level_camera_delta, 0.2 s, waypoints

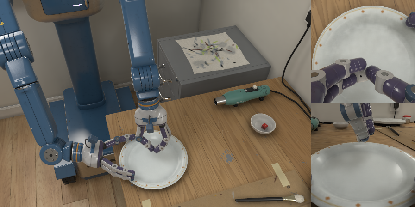R -82 791 512, 99 14 2, 4 -8 -100, 126, tips 0 -75 146, 12 74 147, -12 74 147. L -4 749 515, 11 94 -31, -99 12 2, 4, tips 0 11 144, 12 -4 143, -12 -15 146. Camera 823, 0 73 68, 100 0 0

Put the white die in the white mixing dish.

R499504501500500501500t500500500i500500500m500500500 L549492518500495500496t500493497i500500500m500512496
